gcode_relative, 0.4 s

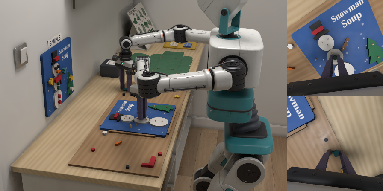R 584 -340 825, 0 0 -100, 80 -60 0, 41. L 427 25 847, 0 0 -100, -42 -91 0, 16. Base. Camera 132 1714 1701, 15 -90 -40, -98 -17 1

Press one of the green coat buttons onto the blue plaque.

T1 G91 G1 X0.1 Y0.3 Z-0.9
T2 G91 G1 X0.1 Y-0.2 Z-3.6 A0.0 B0.0 C0.0 S8.4
